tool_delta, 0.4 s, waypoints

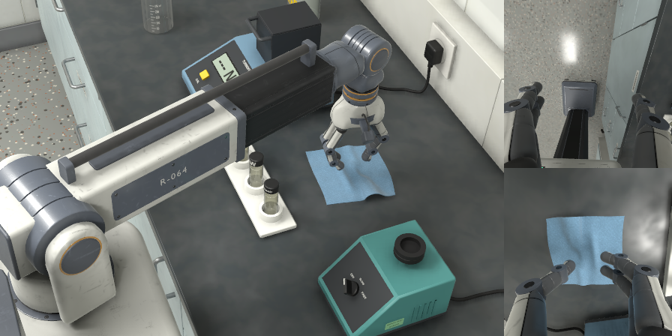R 192 1085 1087, 1 100 0, -98 1 -20, 36, tips 0 -27 145, 12 26 146, -12 26 147. L -527 873 1190, 0 100 0, 93 0 36, 126, tips 0 75 145, 12 -74 147, -12 -74 147. Camera 1134, 1 72 70, 100 -1 0

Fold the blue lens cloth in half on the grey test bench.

R500500531500500500501t500500500i500500500m500500500 L500500500500500500500
